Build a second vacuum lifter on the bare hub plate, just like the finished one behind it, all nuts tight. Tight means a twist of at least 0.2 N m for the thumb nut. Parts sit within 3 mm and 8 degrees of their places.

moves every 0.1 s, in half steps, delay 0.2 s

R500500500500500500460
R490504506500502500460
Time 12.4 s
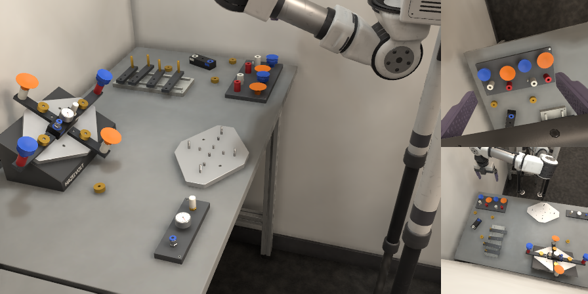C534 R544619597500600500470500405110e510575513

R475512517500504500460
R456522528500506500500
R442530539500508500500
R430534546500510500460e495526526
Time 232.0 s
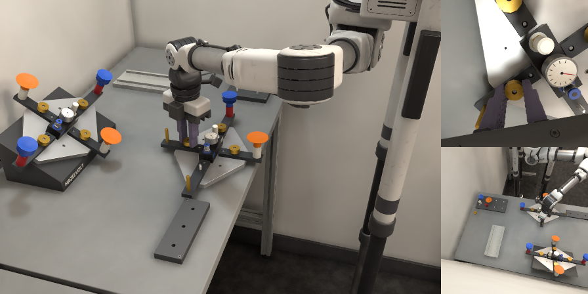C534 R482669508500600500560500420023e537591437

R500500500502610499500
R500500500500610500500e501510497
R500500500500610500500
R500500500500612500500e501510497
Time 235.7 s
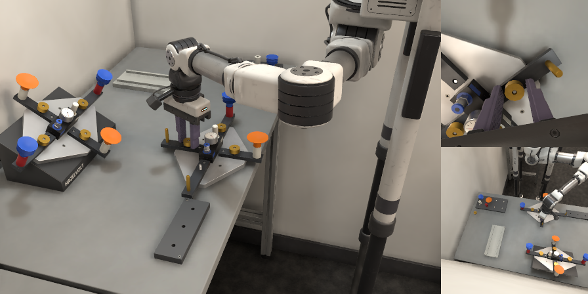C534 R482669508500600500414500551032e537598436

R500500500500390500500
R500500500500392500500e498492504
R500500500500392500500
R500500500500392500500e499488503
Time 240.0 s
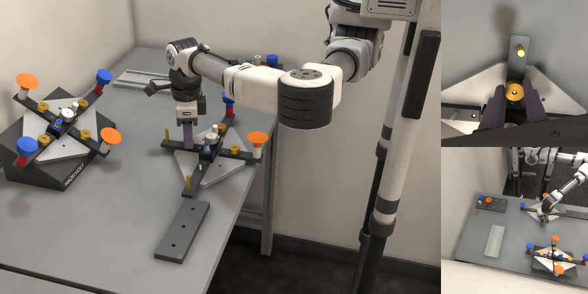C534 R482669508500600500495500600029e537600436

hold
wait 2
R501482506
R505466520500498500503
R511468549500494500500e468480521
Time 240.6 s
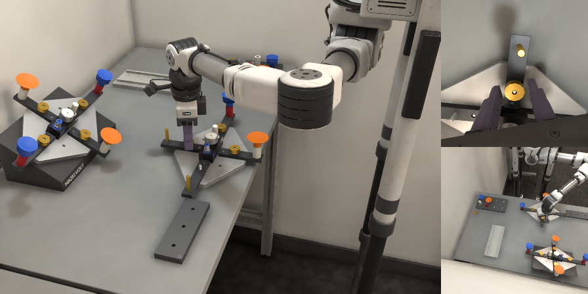C534 R482668508500600500495500600036e537599436

R518480578499490498500e448482530
R522490596500488500500e433488544
R524496604500488500500e427490553
R523498607500488500500e423490562
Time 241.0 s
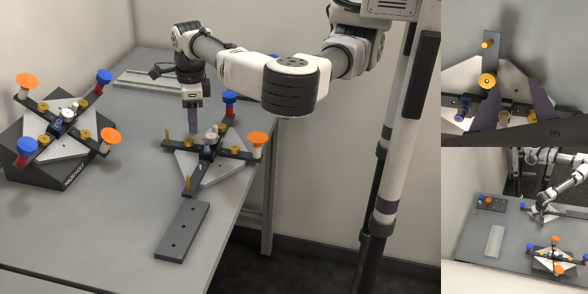C534 R485663523500600500488500599039e527596442

R523500607502488499500e423494571
R524502609502488499500e425496577
R524502609500488500500e427496585
R523502607500488500500e432496593
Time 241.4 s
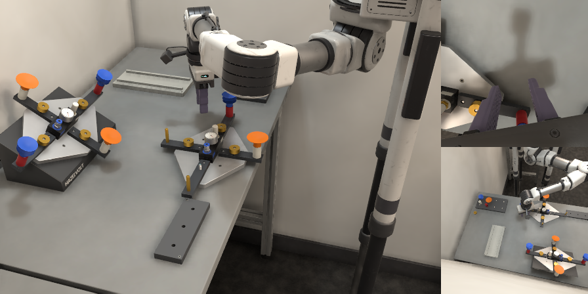C534 R491663546500600500479500598039e510594458

R523502607500488500500
R523500607500488500500
R526500608502488499500e454498606
R524502609503486501500
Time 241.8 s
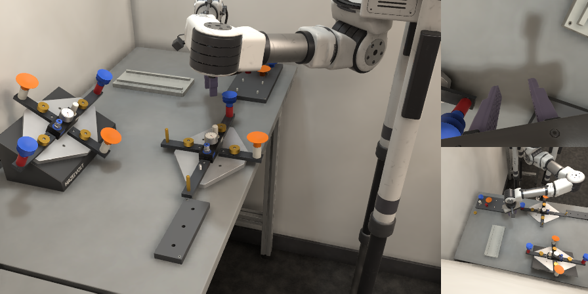C534 R497663569500600499470501595039e496594479

R523502607501486502500
R525502606500488500500e475506612
R523500607500488500500e483504610
R524500609503488501500e491504607
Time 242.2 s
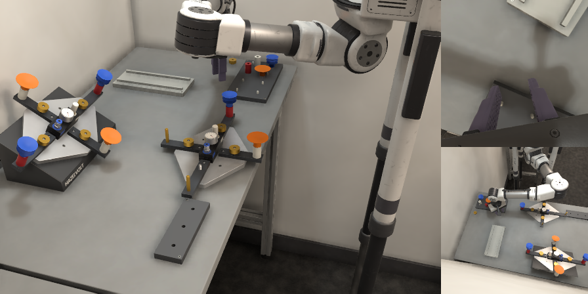C534 R502664590500600499462501592039e490594497

R524502609503488501500e499502609
R523502607500488500500e506506608
R523502607500488500500e513508608
R523506602501488502500e519510603
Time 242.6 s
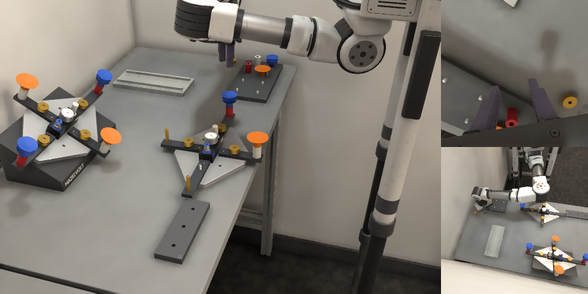C534 R508664616500600499452501588039e489595527

R522508592503490501500e522512592
R517512571503492501500e519512568
R511516549501494502500e515512545
R504512526500496500500e508508521
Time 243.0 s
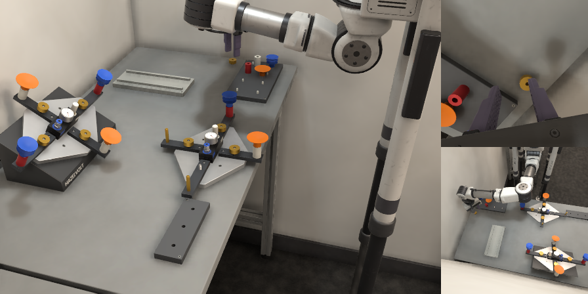C534 R513665634500600500446501584039e492597543

hold
hold
hold
R497518495500502500500
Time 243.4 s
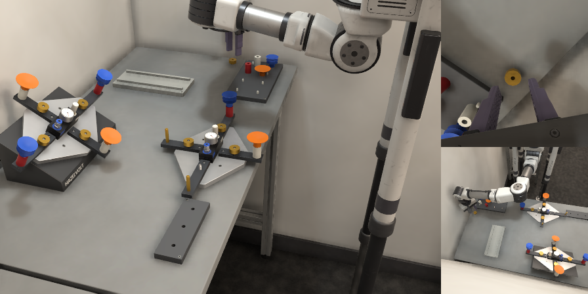C534 R514667639500600499444501583039e495598550

R493536492500504500500
R494538494
R496530498
R500518500
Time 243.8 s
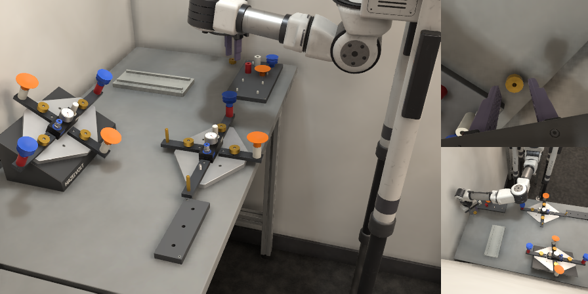C534 R513673638500600500446500584039e494602549

hold
hold
R500498500501500502461
hold
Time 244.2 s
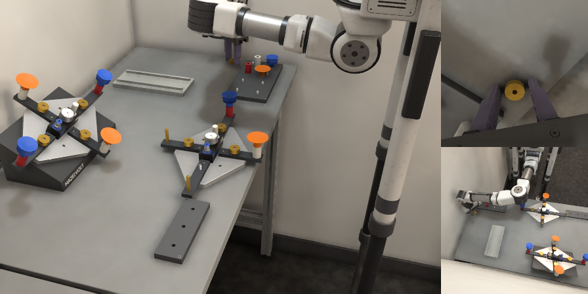C534 R513675638500600500446500584039e494603549

R500500500
hold
hold
hold
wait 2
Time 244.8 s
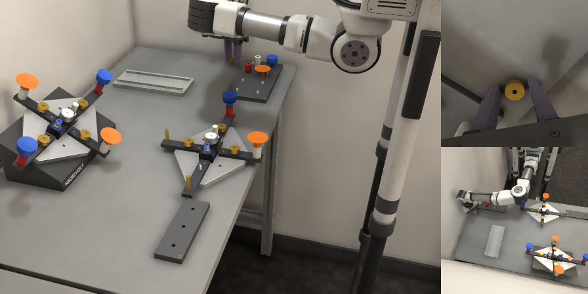C534 R513675638499600500446500584037e494603549

hold
hold
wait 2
R500480496500498500500
R496460486499490498500e496474481
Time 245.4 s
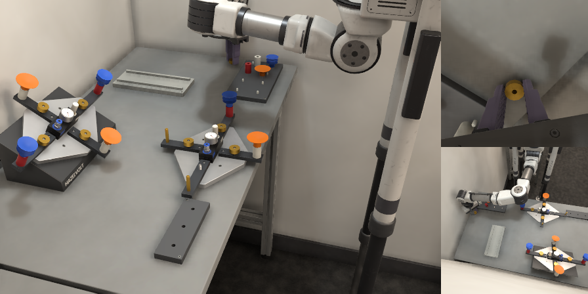C534 R513675638499600500446500584024e494603549

R490448464500464500500e491460461
R485450439500438500500e486460441
R480458419499422498500e484464421
R478470404499416498500e485466404
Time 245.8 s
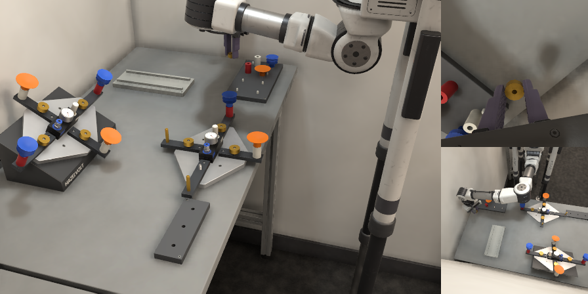C534 R511667632499600500431499573024e493598545

R477482398499412498500e490468397
R479488397499412498500e496472395
R479492397497412499500e503474398
R479494394497412499500e511472396
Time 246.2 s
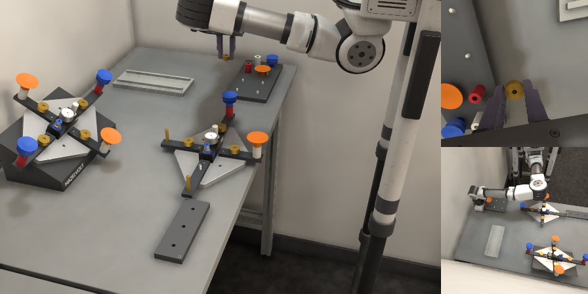C534 R506661609500600501400500510024e489589520

R481494393500412500500e519470394
R482492395500412500500e527470396
R482494395499412498500e530486394
R485494395499412498500e532508393
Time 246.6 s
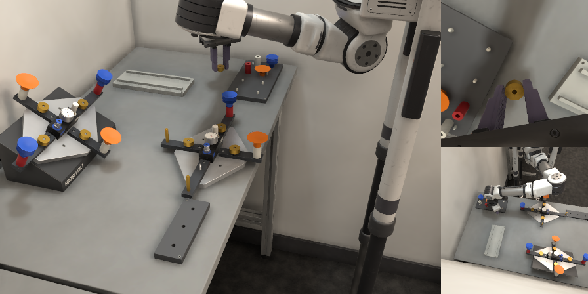C534 R501659589499600501411500454024e492584502

R486494394499412498500
R485494395497412499500
R486492394497414499500
R489492395500414500500e565510401
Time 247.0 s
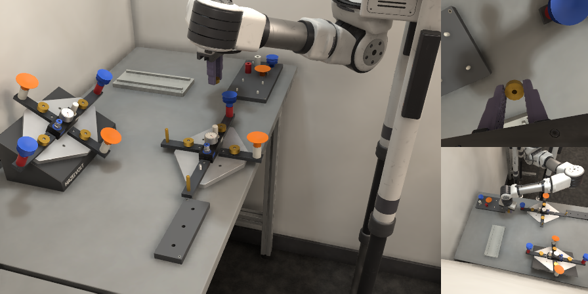C534 R498658566500600501459501409024e499583479

R489494395500412500500e571512405
R488494393499412498500
R489492395497412499500
R492494396498412501500
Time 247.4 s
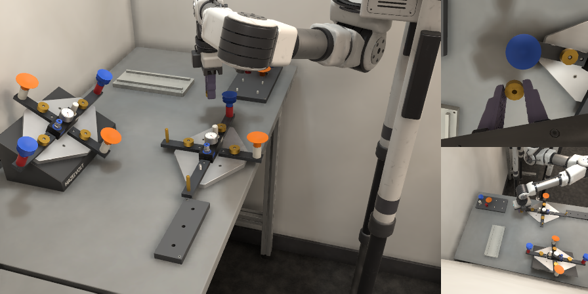C534 R494656541500600501531501405024e518583453

R493494393500414500500
R493494393500414500500e590518440
R494494395499412498500
R494494395499412498500
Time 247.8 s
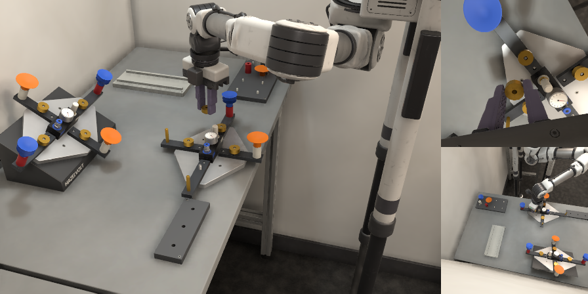C534 R492655518500600500583500444024e538582439

R497498393497414499500
R498504394498414501500e583488479
R498516402500418500500e571492486
R499526415500424500500e554500489
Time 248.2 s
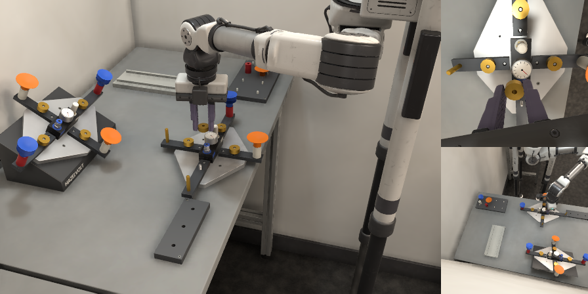C534 R491654497500600500600500498024e552583433

R499534443498438501500e531502493
R501536469498456501500
R500524488500478500500
R500508496500492500500
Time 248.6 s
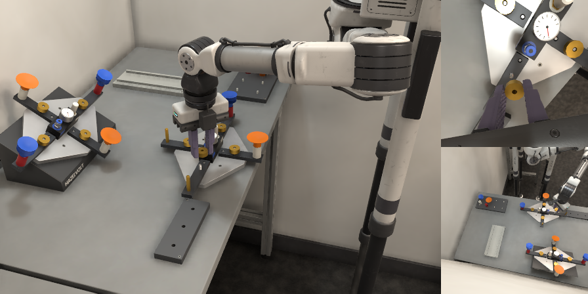C534 R491660482500600500588500548024e564582431

hold
R501500502
R499502503
R493506509
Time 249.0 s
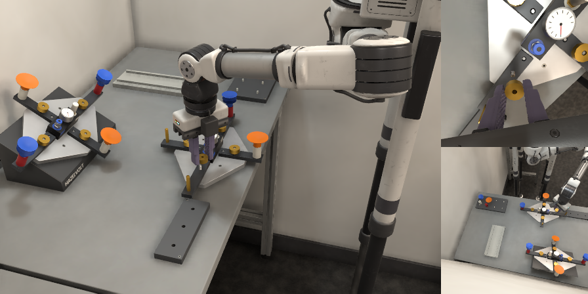C534 R491662481500600500584500554024e564583430

R489512513
R493514511
R498514504500498500500
R500514500
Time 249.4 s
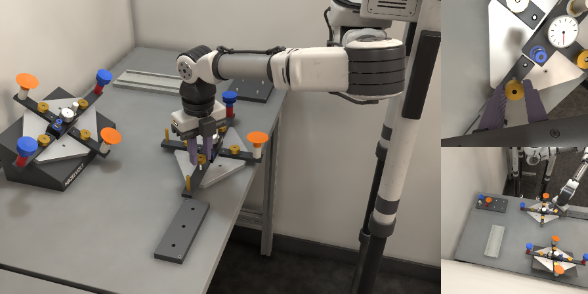C534 R489665483500600500584500554024e561584431

R500514500500500500500
R500510500
hold
hold
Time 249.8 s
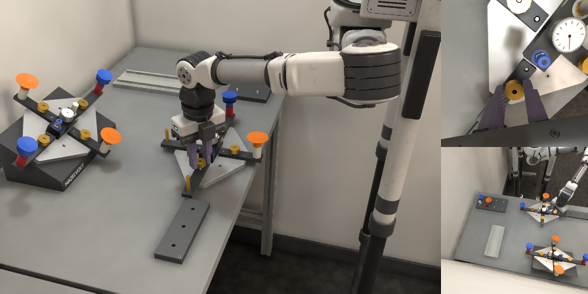C534 R489667483500600500584500554024e560585430

R502504499
R502508499500508500500
R499506498500546500500
R501504497500586500500e501512497
R501504497500606500500
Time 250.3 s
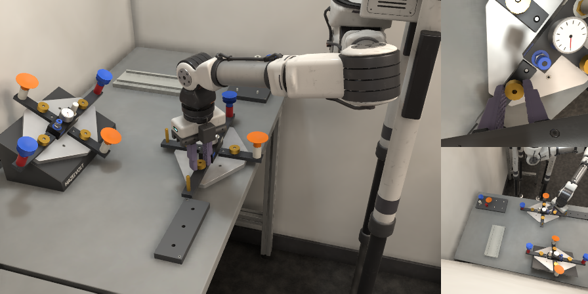C534 R489668483500600500585500552024e560586430

R501504497500610500500e501514497
R501504497500612500500
R499504498500612500500e501512497
R499504498500612500500
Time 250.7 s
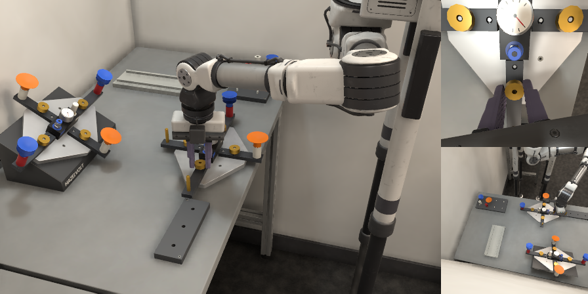C534 R489668483500600500599500484024e560589429

R501504497500612500500e502514496
R501504497500612500500
R501504497500612500500e502512496
R499504498500610500500
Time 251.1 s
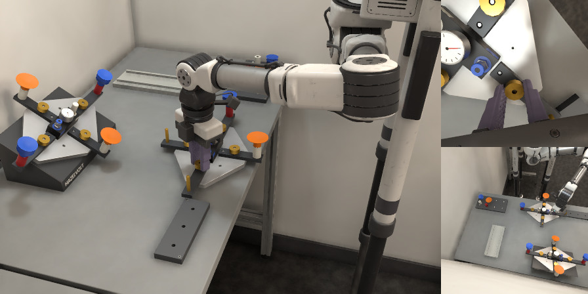C534 R489668483500600500555500417024e561592429

R499504498500610500500e502512496
R499504498501612502500
R499504498501612502500e503512498
R499504498500612500500
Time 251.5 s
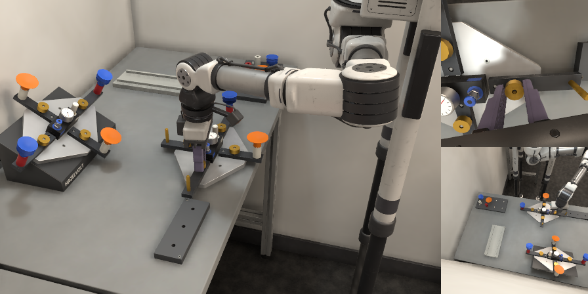C534 R489668483500600500477500403024e561594428

R501504497500612500500e502508499
R499504498500612500500
R499504498500610500500e500506500
R499504498500610500500
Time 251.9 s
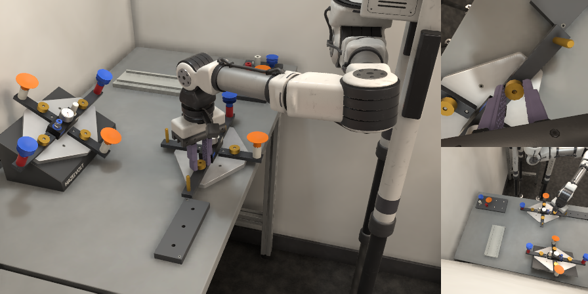C534 R489668483500600500413500451024e561596428

R499504498500612500500e501512497
R501504497500612500500
R501504497500612500500e502506499
R499504498500610500500
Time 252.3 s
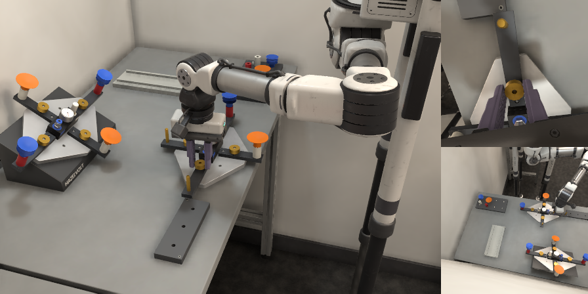C534 R489668483500600500409500541024e561599427

R499502498500610500500e500504500
R499502498500612500500
R501502497500612500500e502506499
R501502497500610500500
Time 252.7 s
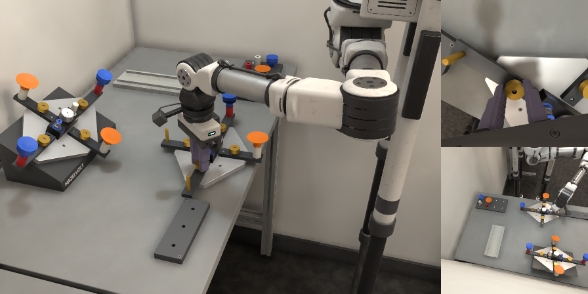C534 R489668483500600500458500591024e561600427

R501504497500602500510e502508499
R499502498502566499507
hold
R501502497500504500500
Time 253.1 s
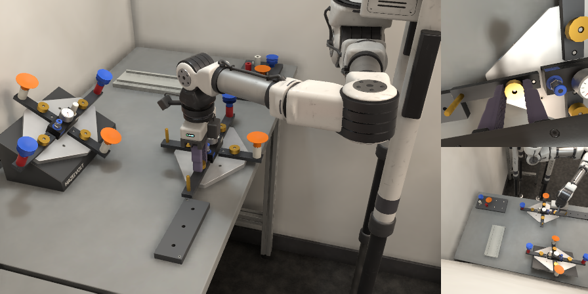C534 R489668483500600500542500591024e561601427

R502502499
R501500502
hold
hold
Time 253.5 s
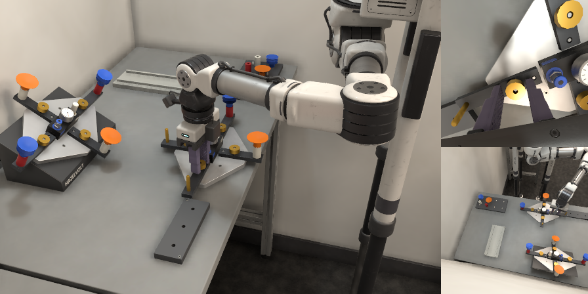C534 R489669483500600500546500589031e561602427

hold
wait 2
R500500500500454500500e500496500
R500500500500408500500
R500500500500392500500e501490502
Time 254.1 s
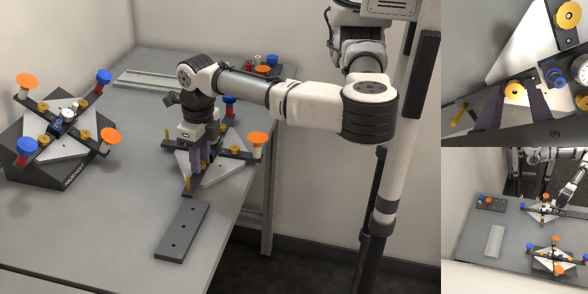C534 R489669483500600500542500591031e561602427

R500500500500390500500
R500500500500390500500
R500500500500390500500e500492500
R500500500499390498500
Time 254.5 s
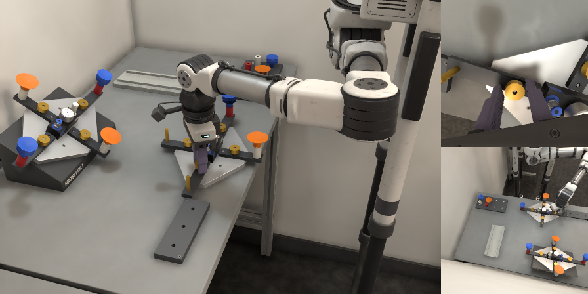C534 R489668483500600500464500593031e561600427

R500500500499390498500e497486502
R500502500500390500500
R500500500500390500500
R500500500500390500500e500494500
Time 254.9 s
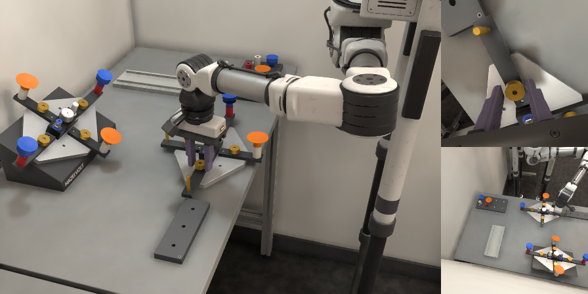C534 R489669483500600500407500537031e561599428

R500500500500390500500
R500500500499390498500e498488501
R500500500499390498500
R500500500500390500500e499488503
